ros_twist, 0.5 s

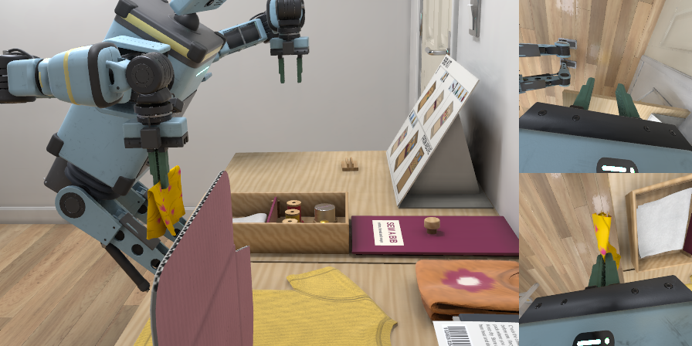R 210 -590 110, 0 0 -100, 100 -1 0, 3. L 411 174 183, 0 0 -100, 100 -5 0, 40. Base. Camera 546 -1693 467, -12 95 -29, 99 11 -5

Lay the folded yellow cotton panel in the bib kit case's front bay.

right_twist: {linear: {x: 0.033, y: -0.001, z: -0.010}, angular: {x: 0.00, y: 0.00, z: 0.00}}
right_gripper: {position: 0.000}
left_twist: {linear: {x: 0.000, y: 0.000, z: 0.000}, angular: {x: 0.00, y: 0.00, z: 0.00}}
left_gripper: {position: 0.040}
cmd_vel: {linear: {x: 0.000, y: 0.000}, angular: {z: 0.000}}
